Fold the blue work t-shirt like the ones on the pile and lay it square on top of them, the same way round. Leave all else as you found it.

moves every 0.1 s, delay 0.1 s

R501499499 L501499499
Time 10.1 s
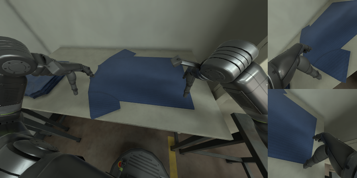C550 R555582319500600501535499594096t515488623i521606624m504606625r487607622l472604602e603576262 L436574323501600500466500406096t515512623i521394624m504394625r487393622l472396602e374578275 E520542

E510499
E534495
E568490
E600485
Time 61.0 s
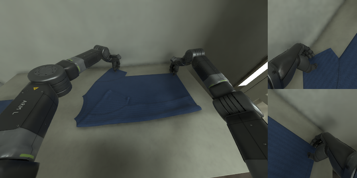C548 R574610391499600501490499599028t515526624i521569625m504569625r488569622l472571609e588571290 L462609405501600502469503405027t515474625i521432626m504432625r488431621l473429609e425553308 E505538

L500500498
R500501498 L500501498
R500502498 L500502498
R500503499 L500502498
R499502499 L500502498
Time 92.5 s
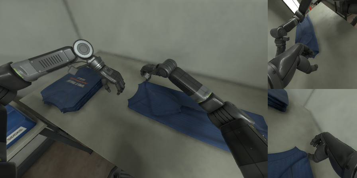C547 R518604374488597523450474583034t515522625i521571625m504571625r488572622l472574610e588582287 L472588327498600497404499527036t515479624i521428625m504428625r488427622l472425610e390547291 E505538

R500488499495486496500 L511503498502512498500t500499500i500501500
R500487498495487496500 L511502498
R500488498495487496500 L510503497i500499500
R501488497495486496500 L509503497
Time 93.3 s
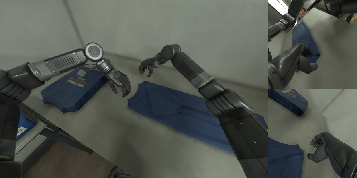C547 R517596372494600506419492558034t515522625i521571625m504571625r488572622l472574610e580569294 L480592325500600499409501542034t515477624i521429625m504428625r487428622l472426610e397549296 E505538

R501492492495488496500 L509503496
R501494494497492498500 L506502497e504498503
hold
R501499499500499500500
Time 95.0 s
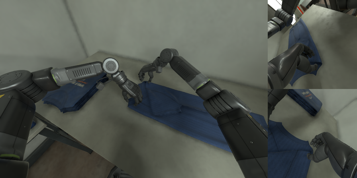C548 R517606365499600500410499544034t515522625i521571625m504571625r488572622l472574610e581573293 L494605320500600499409501542034t515477624i521429625m504428625r487428622l472426610e404554301 E505538

hold
R500499499
hold
hold
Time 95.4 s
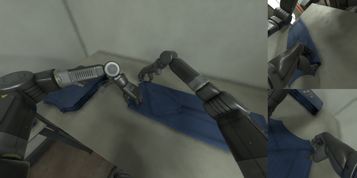C548 R517608365499600500410499544034t515522625i521571625m504571625r488572622l472574610e581574292 L495608320500600499409501542034t515477624i521429625m504428625r487428622l472426610e405555301 E505538

hold
L500500499
R500500498 L500501499
R500502498 L500502499
R501503499 L500503499
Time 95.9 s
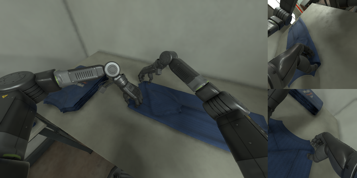C548 R517608365499600500410499544034t515522625i521571625m504571625r488572622l472574610e581574292 L495608320500600499409501542034t515477624i521429625m504428625r487428622l472426610e405555301 E505538

R501503499 L500503499
R500503499 L500503499
R500503499 L501502499
R500503499 L501502499
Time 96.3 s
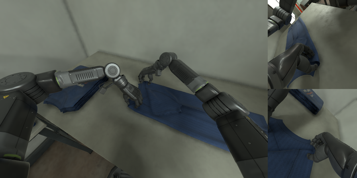C548 R517610365499600500410499544034t515522625i521571625m504571625r488572622l472574610e581575292 L495610320500600499409501542034t515477624i521429625m504428625r487428622l472426610e404556301 E505538

R500502499 L500502499
R500502499 L500503499
R500502499 L500503499
R500503499 L500503499
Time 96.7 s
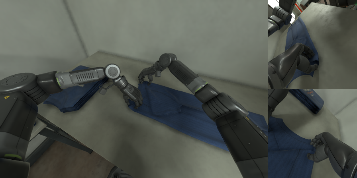C548 R517611365499600500410499544034t515522625i521571625m504571625r488572622l472574610e581576292 L495611320501600499409501542033t515477624i521429625m504429625r487428622l472426610e405556301 E505538

R500503499
R500503499 Li500499500
R501503499
hold
Rt501504499i500499500r500496500l501495500 L500503499t500497499i500501500r500505500l500505500
R502503499t501512498i500495499m500498500r500495500l501494500 L501503499t501490498i500504500m500502500r500506500l500506500
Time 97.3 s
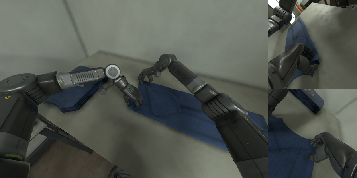C548 R517612365499600500410499544034t515522624i521571625m504571625r488571622l472574610e581576292 L495611320501600499409501542033t515477624i521429625m504429625r487428622l472426610e405557301 E505538

Rt502523494i500489498m500495499 L502502499t502479495i500510498m500505499
R502502498t503533488i499483495m500491497 L502502499t503470489i499516496m500508498
R502502498t504535483i499481493m500489496r500497500l500498500 L501502499t504468485i499519494m500510497r500502500l501503500
R502500498500500500500t503520491i500487496m500491498r500496500l500496500 L501502498t502482491i500513496m500508498r500504500l500504500
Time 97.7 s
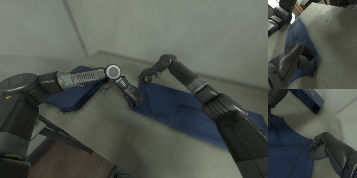C548 R518612365499600500410499544000t516548617i520560622m504563622r488566622l473568610e581577292 L496611319501600499409501542000t517453617i520440623m504437623r487434621l472432610e405557301 E505538

R502499498t502512495r500495500l500496500 L501501497t501487495r500504500l500505500
R502501498t502510496i500489497r500496500l500496500 L502502497t501491497i500511497m500503500r500504500l500504500
R503502498t501509496i499488496m500496499r500495500l500496500 Lr500504500l500504500
R503502497t500506498i499490497m500497500l500496500 L502503498t500494498i499511497m500502500r500504500l500503500
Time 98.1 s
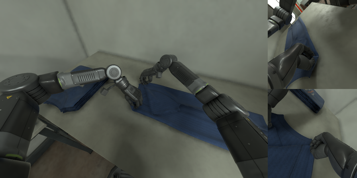C548 R519612364499600500410499544000t517549618i521560624m504559623r488561622l473563610e582577292 L496611319501600499409501542000t517451618i521439624m504441623r487439622l472437610e405557301 E505538

Rt501507498i499489497r500497500 L502503498t500492497i499512497m500503500l500503500
R503503498m501497500r500498500l500498500 L502502498r500502500
R504504498t502515492i499484494m501494498r500498500l500498500 L502503498t502483492i499516494m500505499r500502500
R504504498t502515492i499483494r500498500 L502503498l500502500
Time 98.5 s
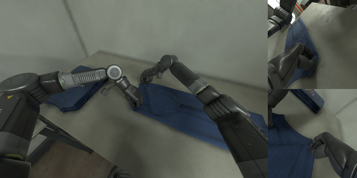C548 R519612364499600500410499544000t517550618i521560624m504559624r488558622l473559610e583577291 L497611319501600499409501542000t517452619i520440625m504443623r487443622l472441610e406557302 E505538

R504504498t503522486i499479491m500491496 L502503498t503476486i500521491m500507497r500502500
R504503498t503523486i499478491r500498500l500499500 L502503498m500507497
R504504497t504525484i498476490m501491496l500498500 L502502497t503473483i498524490m501508497r500502500l500502500
R503503497 L502502497t503473483i492521491m501508497
